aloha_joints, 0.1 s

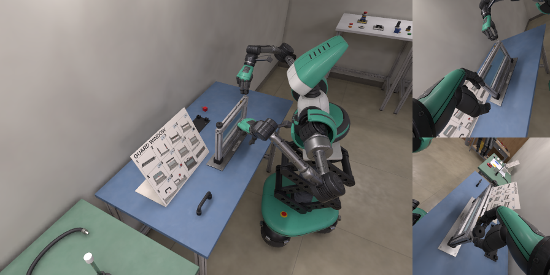R joints 135 56 -89 114 125 -70 -14, 435 -81 1041, -1 1 -100, 26 97 1, 27, tips 15 25 124, 24 67 125, 6 67 125, -10 43 56, -22 41 51. L joints 137 104 -81 113 134 -88 -35, 372 352 1071, 14 -22 -97, -51 82 -26, 44, tips 15 -17 125, 24 -76 126, 7 -76 125, -10 -40 66, -22 -40 59. Torso joints 136. Base. Camera 330 1205 1791, 19 -73 -65, -97 -25 -1
[2.390, 1.807, -1.415, 1.965, 2.346, -1.531, -0.602, 0.46, 0.015, -0.017, 0.125, 0.024, -0.076, 0.126, 0.007, -0.076, 0.125, -0.010, -0.040, 0.066, -0.022, -0.040, 0.059, 2.356, 0.985, -1.551, 1.985, 2.183, -1.218, -0.244, 0.28, 0.015, 0.025, 0.124, 0.024, 0.067, 0.125, 0.006, 0.067, 0.125, -0.010, 0.043, 0.056, -0.022, 0.041, 0.051, 0.136, 0.000, 0.000, 0.000]

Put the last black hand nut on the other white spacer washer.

[2.390, 1.808, -1.416, 1.964, 2.347, -1.531, -0.603, 0.46, 0.015, -0.017, 0.125, 0.024, -0.076, 0.126, 0.007, -0.076, 0.125, -0.010, -0.040, 0.066, -0.021, -0.040, 0.059, 2.342, 0.993, -1.554, 1.997, 2.174, -1.204, -0.245, 0.12, 0.016, 0.043, 0.119, 0.022, 0.058, 0.122, 0.006, 0.057, 0.122, -0.010, 0.043, 0.056, -0.021, 0.041, 0.052, 0.136, 0.000, 0.000, 0.000]
